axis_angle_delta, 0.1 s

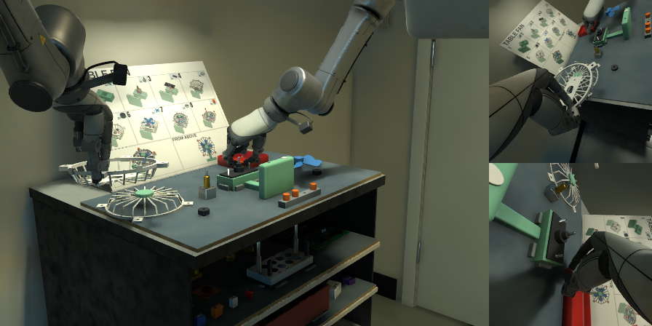R 679 -81 37, 46 -19 -87, 38 92 0, 0, tips 18 41 123, 18 66 124, 7 47 72, -11 45 64. L 521 345 132, 0 0 -100, -77 64 0, 7, tips 16 -34 134, 17 -66 136, 7 -48 67, -11 -47 60. Camera -245 675 346, 75 -62 -25, -64 -77 -2

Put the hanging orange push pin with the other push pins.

right position: 0.0 0.0 0.5; rotation: 0.79 0.44 -0.42 0.6; thumb: 0.0 0.4 -0.2; index: 0.0 -0.3 -0.1; middle: 0.0 0.0 -0.1; ring: 0.0 -0.1 0.0
left position: 0.0 0.0 0.0; gripper: 0.0; thumb: 0.2 -2.0 -0.7; index: 0.3 2.1 -0.8; middle: 0.0 0.0 0.0; ring: 0.0 0.0 0.0
